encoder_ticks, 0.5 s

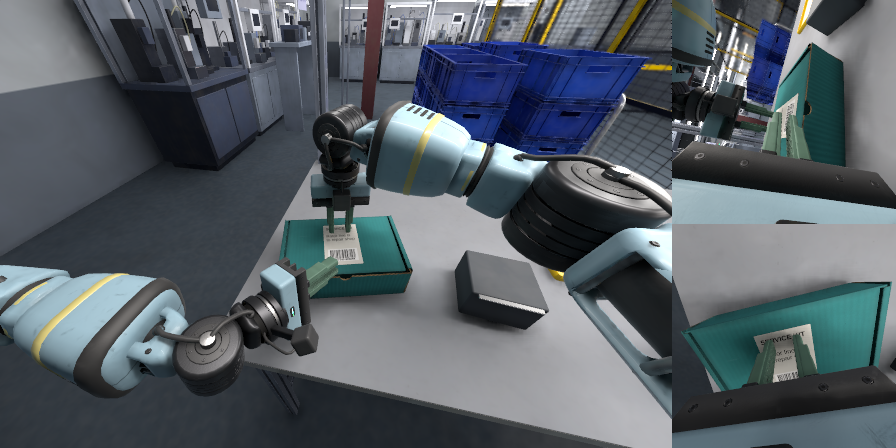R joints 126 5 -88 63 -88 94 -126, 598 -9 97, 0 0 -100, 7 -100 0, 26. L joints 116 40 -110 137 -18 -58 18, 476 10 107, 74 -65 -16, -22 -1 -97, 9. Torso joints 325. Base. Head 0 41. Camera 225 -1 433, 75 0 -66, 0 -100 0
3487,2107,1051,2767,1050,3122,618,26,3372,2502,794,3610,1841,1386,2254,9,325,0,0,2048,2048,2519

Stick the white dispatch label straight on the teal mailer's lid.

3488,2158,1057,2909,1059,3124,709,26,3453,2671,799,3587,1876,1592,2268,42,325,0,0,2048,2048,2519
